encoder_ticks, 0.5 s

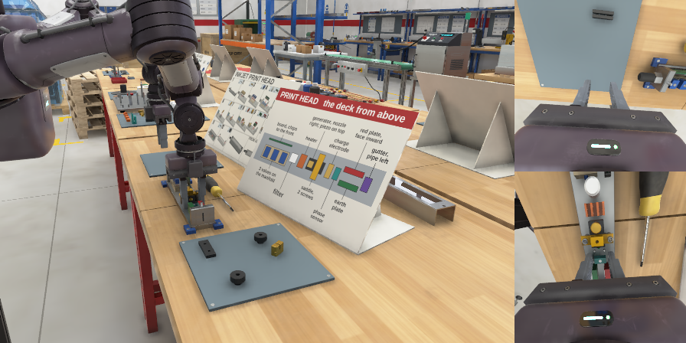R joints 107 29 -118 111 -66 7 -100, 422 -104 928, 0 0 -100, 100 0 0, 28. L joints 126 53 -131 121 -70 13 -28, 414 245 986, 0 0 -100, 0 -100 0, 36. Torso joints 755. Base. Camera 230 -995 1329, 35 87 -34, 93 -37 0
3265,2377,700,3316,1298,2123,910,28,3487,2652,557,3422,1251,2190,1734,36,755,0,0,2048

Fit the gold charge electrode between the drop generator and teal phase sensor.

3294,2399,723,3330,1266,2153,950,28,3487,2652,557,3423,1251,2190,1735,36,755,0,0,2048
